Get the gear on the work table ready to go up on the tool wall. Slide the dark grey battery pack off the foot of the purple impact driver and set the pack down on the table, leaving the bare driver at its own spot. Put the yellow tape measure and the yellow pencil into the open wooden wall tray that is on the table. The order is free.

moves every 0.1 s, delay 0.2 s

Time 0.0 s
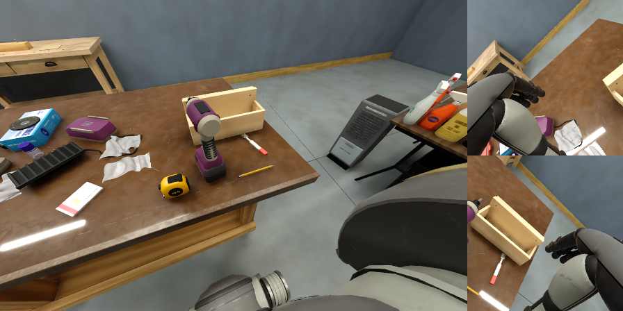C547 R536495327500600500465500594081t513490603i518589604m503589605r489590602l476588586e609479268 L436494343500600500535500406081t513510603i518411604m503411605r489410602l476412586e401502278

hold
Rm500499500
Ri498500500m500484499r500491501l500498501
Ri496500500m500463488r500464495l502480506
Ri496500500m501453468r502446473l505455497
Ri497500500m502464463r502456456l506448473
Rm502483472l504466460
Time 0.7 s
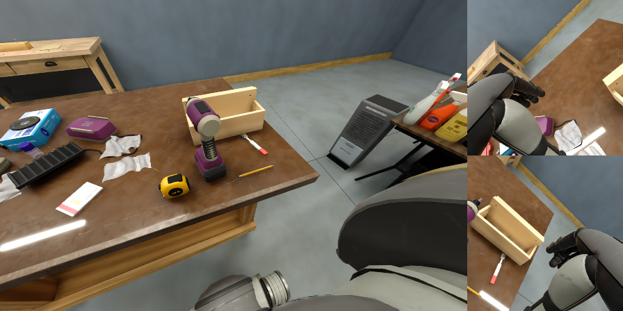C547 R536495327500600500465500594078t513490603i516589604m503572603r489577603l477583588e609479268 L436494343500600500535500406081t513510603i518411604m503411605r489410602l476412586e401502278

hold
Rm500498494l500500487
Rm500500496r500500498l501500498
Rr500500498l500500498 Lt500501500i500498500
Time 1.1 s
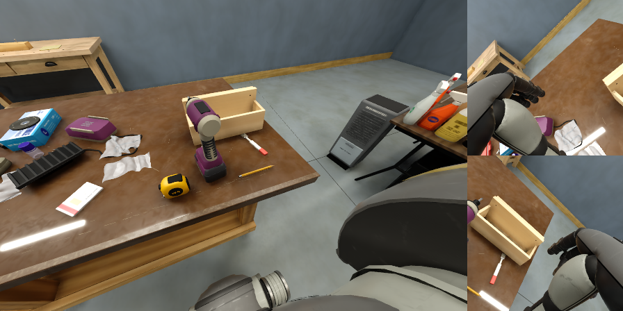C547 R536495327500600500465500594061t513489603i513589604m505537566r491533560l482532555e609479268 L436494343500600500535500406081t513510603i518411604m503411605r489410602l476412586e401502278

Lt500507497i500492496m500495498r500498499
Rr500500498 Lt500514493i500488493m500490494r500492496l499496497
Lt499517489i500483489m500482488r500486492l499491493
Lt500515488i500484488m500487490r500485490l498485486
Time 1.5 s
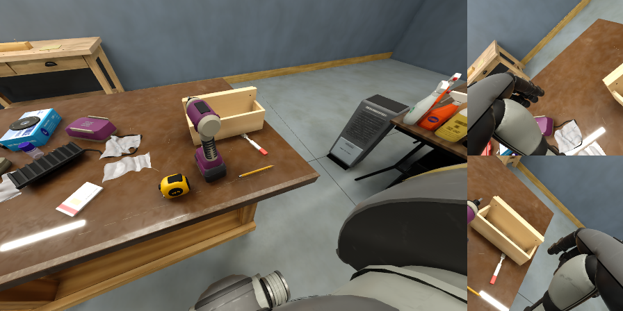C547 R536495327500600500465500594061t513489603i513589604m505537562r491533558l482532551e609479268 L436494343500600500535500406081t513514602i518408603m503408604r489409602l476412586e401502278

Rr500500499 Lt499508492m500491493l499487488
Lt500504495i500493493m500494495r500494495l499491491
Li500497496m500496497r500495495
Ll499497497
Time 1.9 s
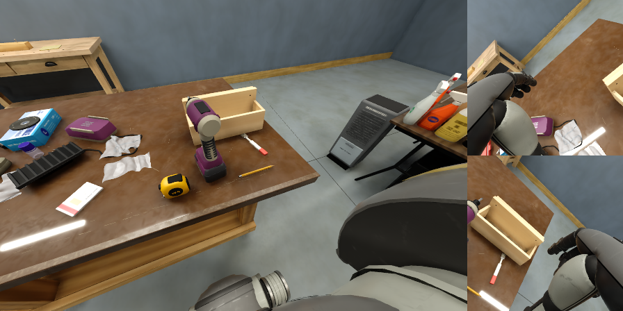C547 R536495327500600500465500594061t513489603i513589604m505537562r491533556l482532550e609479268 L436494343500600500535500406081t512530590i518392592m503393593r489393592l475400576e401502278

Ll499497496
R498501500499501502500 Ll499497496
R496503499497502505500
R493505499495503509500
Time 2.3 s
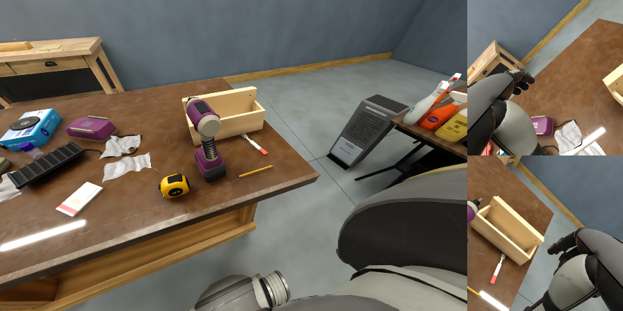C547 R536495327500600500465500594061t513489603i513589604m505537562r491533556l482532550e609479268 L436494343500600500535500406081t512531589i518390589m503389591r489389588l475397572e401502278

R490506498493504513500e503505501
R487507498491505516500e504506500
R485506497489507519500e505508501
R483506496486509522500e506510503
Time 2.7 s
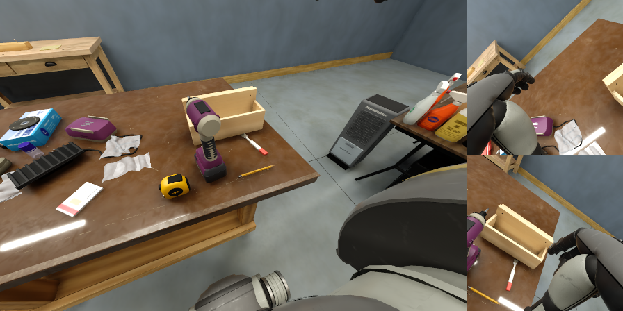C547 R532497326484598492470503595061t513489603i513589604m505537562r491533556l482532550e610481269 L436494343500600500535500406081t512531589i518390589m503389591r489389587l475396571e401502278

R481505496483510525500e506512503
R479503496480512528500e507514504
R478500497476514530500e507515505
R479496498472515532500e507515505
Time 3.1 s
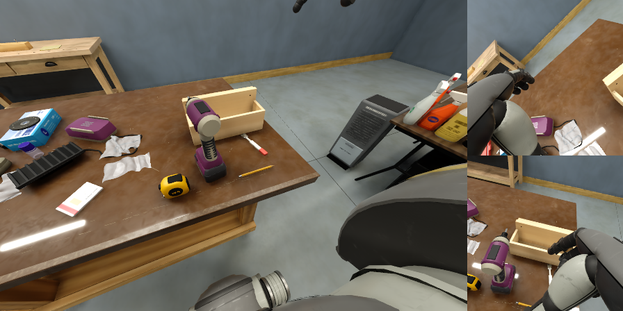C547 R523499324450583476480516597061t513489603i513589604m505537562r491533556l482532550e613485270 L436494343500600500535500406081t512531589i518390589m503389591r489389587l474396571e401502278

R481494500468516533500e507517506
R483492504463517534500e507519506
R486491508459517534500e506520507
R490490513455517535500e506521507
